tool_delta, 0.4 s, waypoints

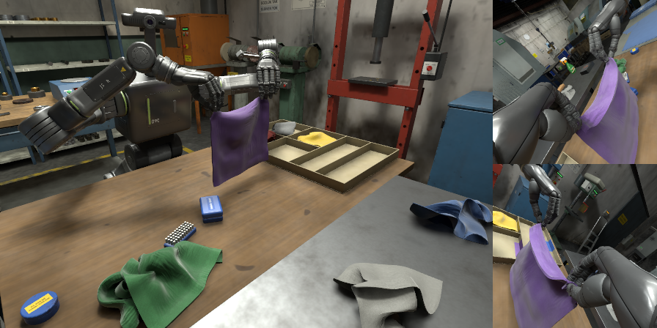R -96 194 818, 40 91 4, 91 -40 9, 1, tips 16 42 123, 22 58 126, 4 57 126, -13 50 121, -28 52 109. L 51 195 968, -3 91 -41, 7 41 91, 0, tips 16 -46 122, 17 -60 127, 3 -53 125, -12 -49 122, -28 -51 109. Base. Camera 1272, -1 42 91, 100 2 0

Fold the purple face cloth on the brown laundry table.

R499499500500500500499t501509497i499490496m501496498r500501500l500500500 L501499501500500500500t503476488i503522492m501507497r500500500l500500500
